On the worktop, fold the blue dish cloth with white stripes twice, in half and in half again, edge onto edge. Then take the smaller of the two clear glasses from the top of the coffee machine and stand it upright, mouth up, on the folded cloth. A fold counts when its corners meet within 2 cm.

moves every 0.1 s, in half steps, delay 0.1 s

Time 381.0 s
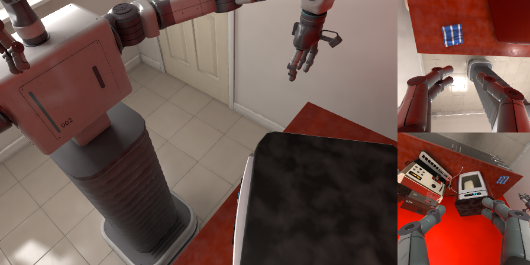C552 R427557317546587483534500594066t500458646i512541646m488542647e342571288 L557638412492599491435488425047t500534645i512470646m488470647e510617487

R539560394502494504500t500499500i500500501m500499500e488538477 L448384499461500532500t500516500i500482500m500482500
R544564390502494504500t500499500m500501500e502544474 L450384499459500536500t500511500
R542562394500492502500i500501500m500501500 L447398493459500536500i500494500
R542564394500492502500 L441406487457500538500
R541566394500494504500 L436416476457500538500e493508517
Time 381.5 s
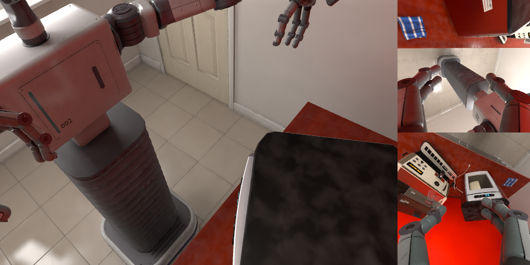C552 R439574289544589488528499596066t500458646i512541647m488541647e338580283 L543610410464583457446444437084t500551645i512450647m488450647e509615489

R541564396500494504500 L434428462459500536500e493514513
R545560397500494502500 L433446446457500536500e495524514
R549558399500494502500 L432462434457500538500e492530519
R547558397498494504500 L429474426457500538500
R544556394498494504500e552514495 L424480421457500538500
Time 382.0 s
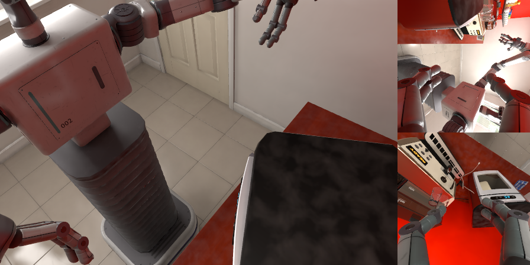C552 R451592262541591492522499598066t500458646i512541647m488541647e345588279 L526594397442546432470411465085t500552645i512450647m488449647e507620493

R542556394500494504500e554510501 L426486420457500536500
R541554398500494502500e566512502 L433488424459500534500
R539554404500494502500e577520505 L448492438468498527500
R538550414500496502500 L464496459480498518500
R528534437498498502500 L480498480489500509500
